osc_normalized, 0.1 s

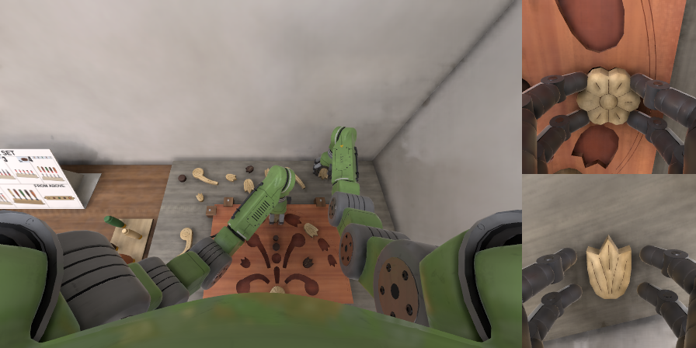R 570 -305 28, 0 0 -100, 30 95 0, 52, tips 18 -34 147, 18 34 146, -18 34 147, -18 -34 147. L 357 -61 52, -13 0 -99, 99 -2 -13, 32, tips 18 24 145, 18 -25 146, -18 -24 146, -18 24 145. Base. Head 0 60. Camera 100 -1 842, 49 0 -87, 0 -100 0

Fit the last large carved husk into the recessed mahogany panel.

[-0.001, -0.002, -0.013, 0.000, 0.000, 0.000, 0.16, 0.000, 0.000, 0.000, 0.000, 0.000, 0.000, 0.000, 0.000, 0.000, 0.000, 0.000, 0.000, -0.001, 0.000, -0.007, -0.001, -0.054, 0.001, 0.72, 0.000, 0.000, 0.000, 0.000, 0.000, 0.000, 0.000, 0.000, 0.000, 0.000, 0.000, 0.000, 0.000, 0.000, 0.000, 0.000, 0.000]
